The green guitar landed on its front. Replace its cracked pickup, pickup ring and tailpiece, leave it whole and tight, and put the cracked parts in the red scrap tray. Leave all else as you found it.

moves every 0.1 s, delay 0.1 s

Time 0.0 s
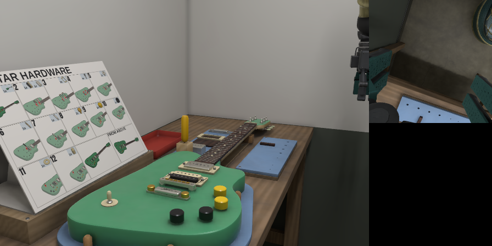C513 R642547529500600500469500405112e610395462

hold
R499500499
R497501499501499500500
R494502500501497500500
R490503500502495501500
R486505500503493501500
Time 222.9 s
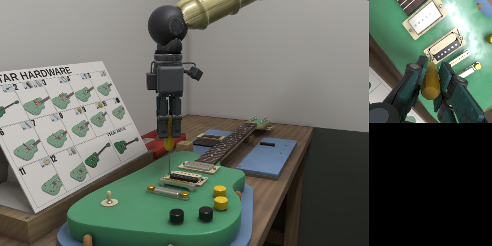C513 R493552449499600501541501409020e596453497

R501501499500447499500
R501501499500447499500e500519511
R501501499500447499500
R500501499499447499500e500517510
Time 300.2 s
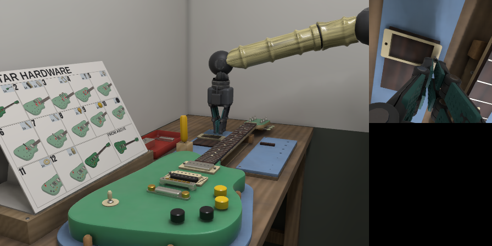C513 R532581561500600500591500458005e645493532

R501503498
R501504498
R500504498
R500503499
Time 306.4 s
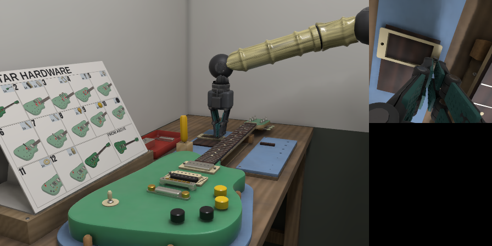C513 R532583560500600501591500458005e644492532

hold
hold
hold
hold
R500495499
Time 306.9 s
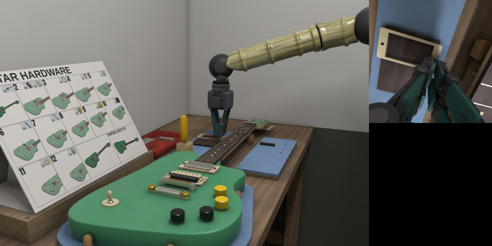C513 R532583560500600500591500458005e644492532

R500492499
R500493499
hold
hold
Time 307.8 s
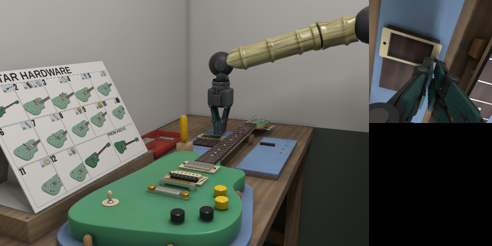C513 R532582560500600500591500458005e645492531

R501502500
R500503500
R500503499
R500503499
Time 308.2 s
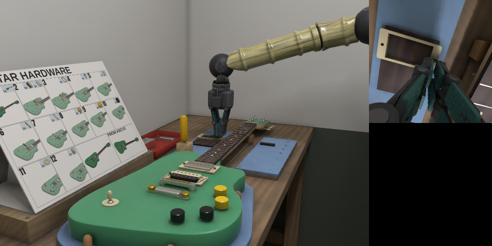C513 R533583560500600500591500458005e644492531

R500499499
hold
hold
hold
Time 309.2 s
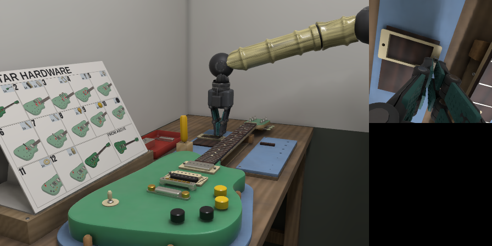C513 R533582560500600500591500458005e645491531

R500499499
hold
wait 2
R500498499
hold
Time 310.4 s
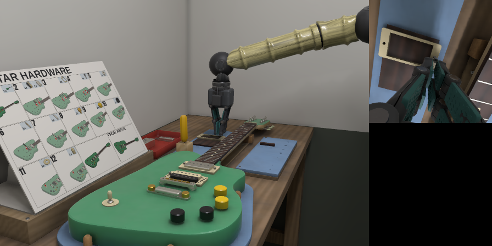C513 R533582560500600500591500458005e645491531

R500502498
R501503499
R501503499
R500503499
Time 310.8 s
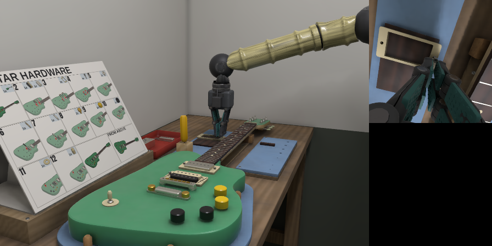C513 R533583560500600500591500458005e645492531

R500499499
hold
hold
hold
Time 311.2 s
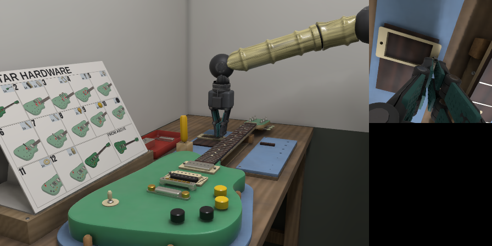C513 R533583560500600500591500458005e645492531

hold
hold
R499495500
R499492500
hold
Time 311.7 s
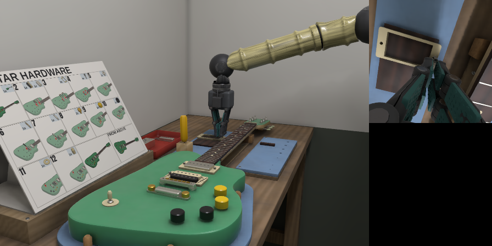C513 R533582560500600500591500458005e645491531

R500497499
hold
hold
hold
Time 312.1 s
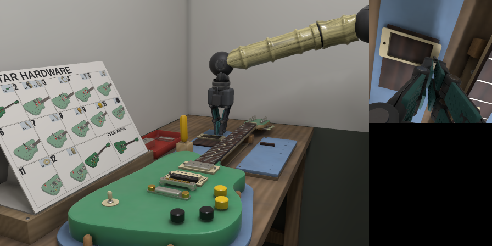C513 R533581560500600500591500458005e645491531

R499500498
R499502496
hold
R500501499
R500501499
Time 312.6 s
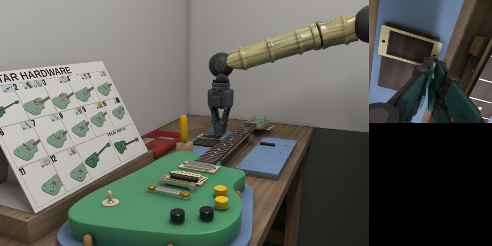C513 R532582559500600500591500458005e644491531

R500503499
R500504499
R500503499
R500501499
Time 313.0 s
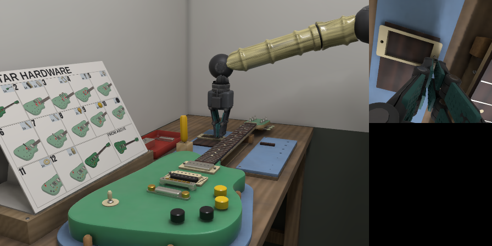C513 R532584559500600500591500458005e644491531

hold
hold
R501499499500500500514
R501499499500500500510
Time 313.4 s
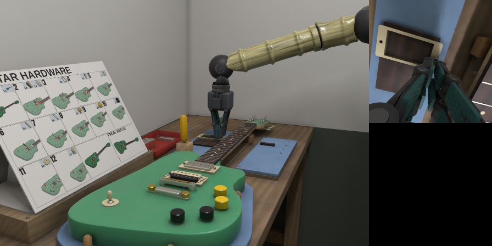C513 R532584559500600500591500458009e644491531

hold
hold
hold
hold
R500490499
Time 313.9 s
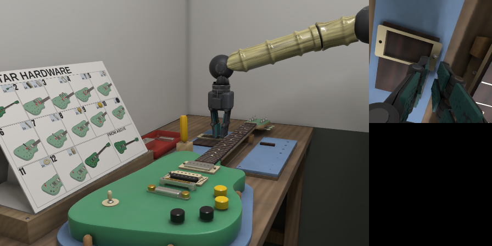C513 R533584559500600500591500458016e644491531

R499480499
R499469498500501500500
R498463494500503500500e505492499
R491460482500508500500
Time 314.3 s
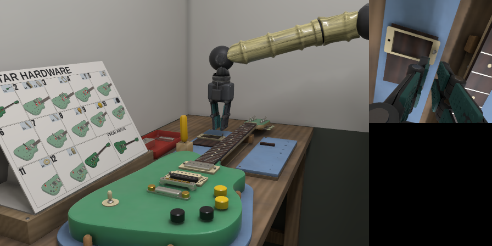C513 R532572558499600500590501456016e647488531

R486462469500513500500
R481464459500517500500
R480467453500521499500e487480493
R479472449500523499500e485482493
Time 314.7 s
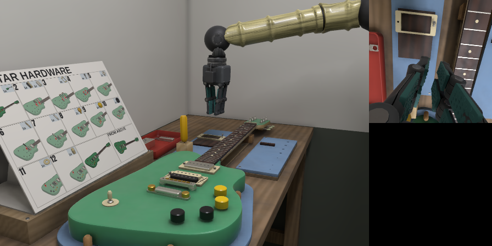C513 R525557542499600500576501435016e643480528

R479479448499525500500
R478488447499527500500
R476496447499528500500e474482489
R473499445499529500500e470483487
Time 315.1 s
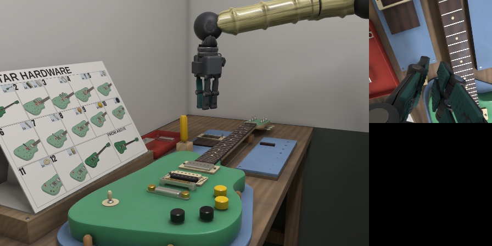C513 R516551519500600500545501411016e634471524

R473499444499529500500e468483485
R475498444500529500500e468482484
R478500444500529500500e468482482
R478507446499528500500e466485481
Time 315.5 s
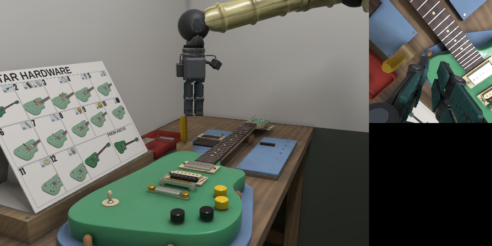C513 R506551494500600501502501400016e620463516

R477514447499527501500e464488480
R476519449500526501500e462491479
R477523451499524500500e460494477
R478524452499521500500e461497476
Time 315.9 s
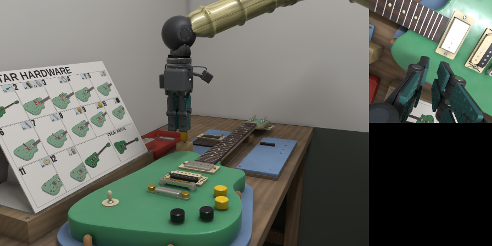C513 R496559471500600500463500407016e603459506

R480523454500518501500e464498477
R485523462500514501500e470501481
R490522473499509501500
R495519485499504500500
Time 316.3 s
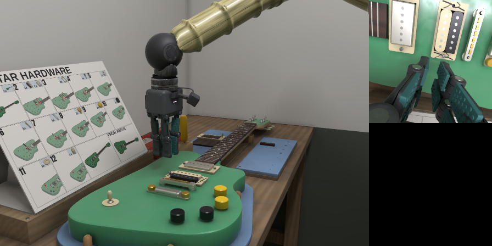C513 R489569454500600500444500417016e589459497

R497514493
R499507497
hold
hold
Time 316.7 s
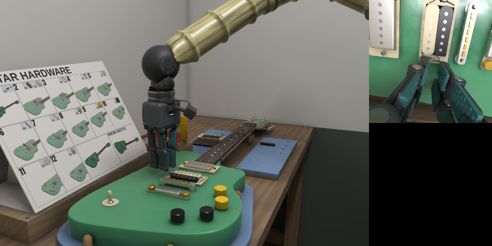C513 R489572453500600500444500417016e587460495

hold
hold
R500500500500501500500
R500502500
R499505501
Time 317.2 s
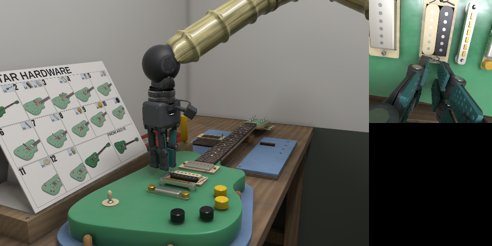C513 R489573453500600500443500418016e587460495

R499507501
R500507501
R500505500500500500503
R500502499500500501503
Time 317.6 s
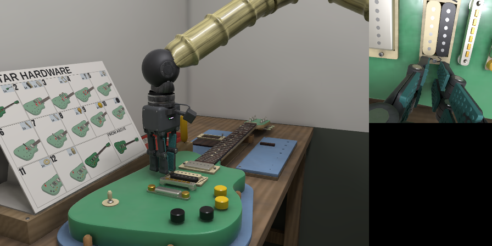C513 R489576453500600500443500418016e586461495

R500500499500500501481
hold
hold
R500500500
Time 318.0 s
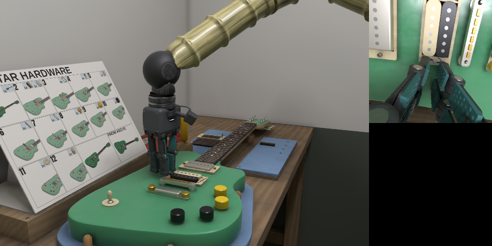C513 R489576453499600500443499418005e586461496

hold
hold
R500500499500495500500e500504502
R499500497500485500500e499507503
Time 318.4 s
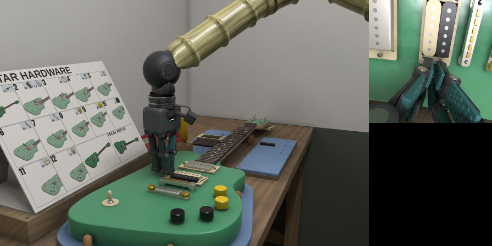C513 R489576453500600500444500417005e586462496

R498500496500479500500
R498500495501477500500e498508503
R499499496501480500500
R499497497500486500500
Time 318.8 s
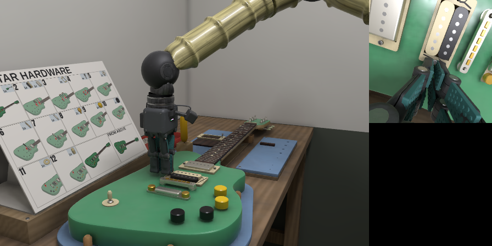C513 R488576451500600500471500404005e586465497

R499496498500492500500
hold
R500499499500499500500
hold
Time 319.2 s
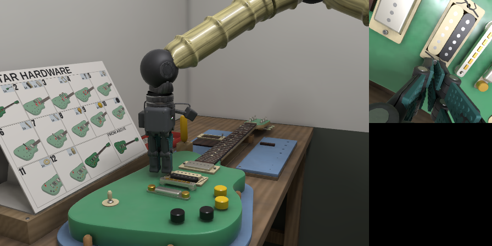C513 R488575451500600500482500402005e586465497

hold
hold
hold
R500500500
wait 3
R500496499
R500492500
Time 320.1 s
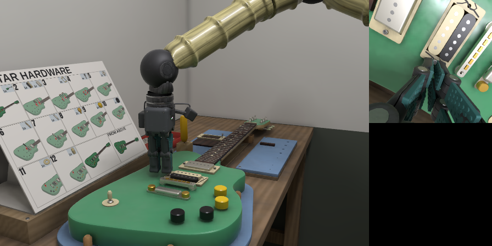C513 R488575451500600500482500402005e586464497

R500489500
R500486501
R502480508e511495505
R504473519500501500500e518494510
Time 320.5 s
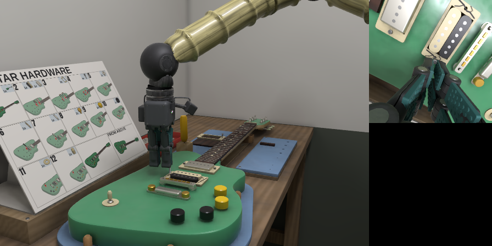C513 R488569452500600500482500402005e589462498

R508469536500502500500e526494515
R511470549500502500500e531495518
R512474554500503499500e532498518
R512476554500503499500e529500516
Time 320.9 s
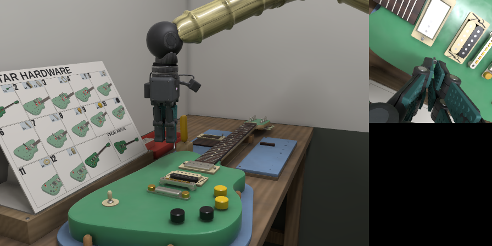C513 R491557469499600500479500402005e601460506

R511480555500503499500e527502515
R511483557501504500500e524503514
R511490558501504500500e521506513
R512495559501503500500e519508512
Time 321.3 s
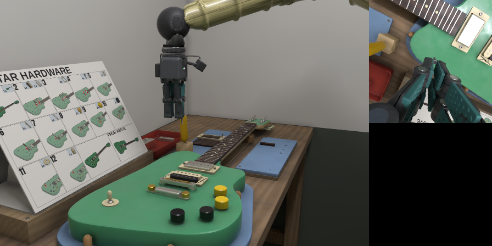C513 R496548494499600500474499403005e612462513

R513498558501504500500e517509511
R514498558501504500500e517510511
R514500559501504500500e514511510
R513502560501504500500e510512509
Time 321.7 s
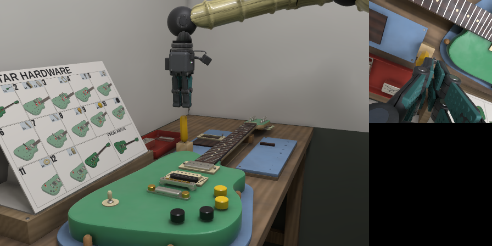C513 R501547520500600500469499405005e620467518

R512505561501504500500e506512507
R512508561501503500500e503513506
R511515557501503500500e499517506
R511522554501503500500e496520506
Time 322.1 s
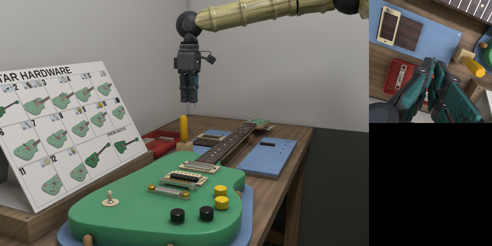C513 R506550547500600499464499407005e621473521

R511529554501503500500e491523506
R510532553501503500500e489524504
R508534542e488523503
R505535528501502500500e490522502
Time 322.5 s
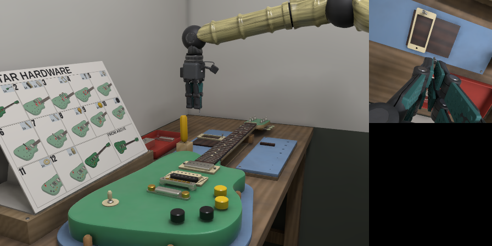C513 R510563571500600499459499409005e617484522

R502535513
R499533502
R499525497
R500516498
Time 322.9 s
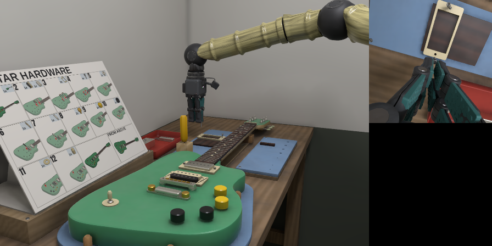C513 R511579576500600500458500409005e614490523

R501508498
hold
hold
hold
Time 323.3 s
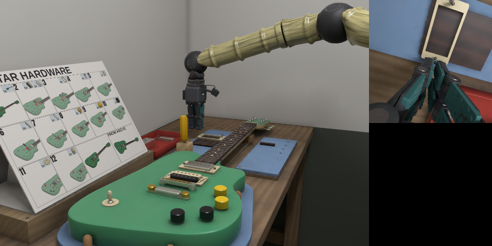C513 R511581576500600500458500409005e614491523

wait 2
R499500500
R498501499
R498503499
R499503499
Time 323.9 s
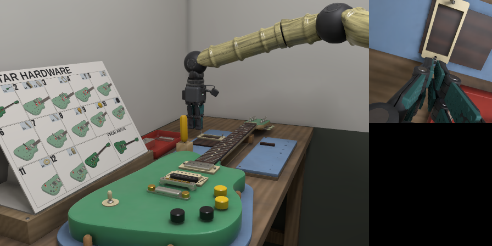C513 R510582576500600500458500409005e613491523

R501502499
R501502498
R501504499
R500499499
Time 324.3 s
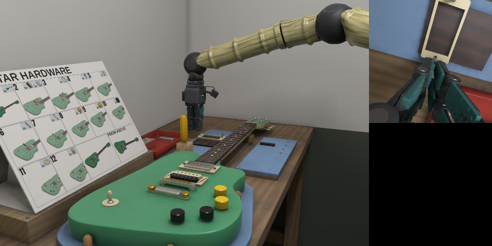C513 R510583576500600500458500409005e613491523

hold
hold
R501499499
hold
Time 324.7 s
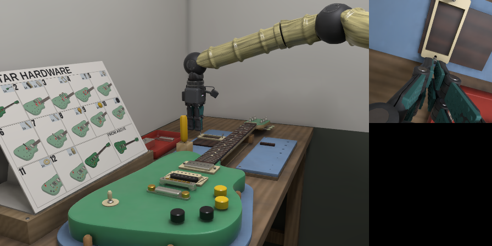C513 R510583576500600500458500409005e613491523

hold
R500497499
R500494499
hold
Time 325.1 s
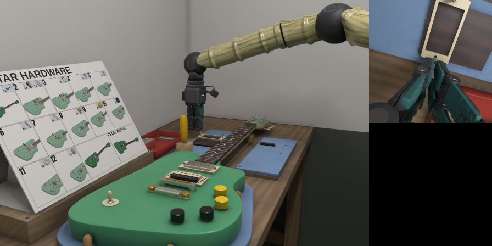C513 R510582576500600500458500409005e613491523

hold
R500499499
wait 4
R500498499
hold
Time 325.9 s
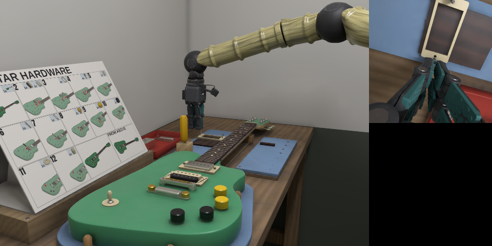C513 R510581576500600500458500409005e613490523

hold
hold
R500501498
R501503498
R501503498
